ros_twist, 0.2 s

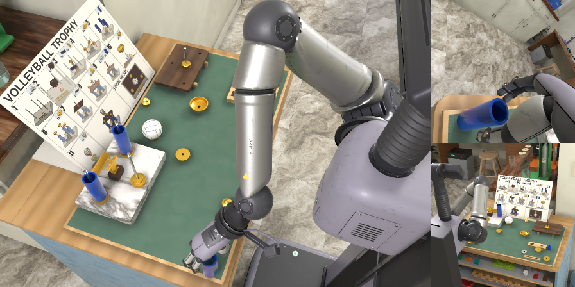R 299 162 97, 0 0 -100, 70 71 0, 52, tips 13 7 105, 20 72 106, 6 72 105, -8 34 55. Base. Camera 207 372 866, 19 -53 -83, -94 -33 -1

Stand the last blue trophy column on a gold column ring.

twist: {linear: {x: 0.003, y: 0.000, z: -0.001}, angular: {x: 0.00, y: 0.00, z: 0.00}}
gripper: {position: 0.052}
thumb: {thumb_x: 0.000, thumb_y: 0.000, thumb_z: 0.000}
index: {index_x: 0.000, index_y: 0.000, index_z: 0.000}
middle: {middle_x: 0.000, middle_y: 0.000, middle_z: 0.000}
ring: {ring_x: 0.000, ring_y: 0.000, ring_z: 0.000}
cmd_vel: {linear: {x: 0.000, y: 0.000}, angular: {z: 0.00}}
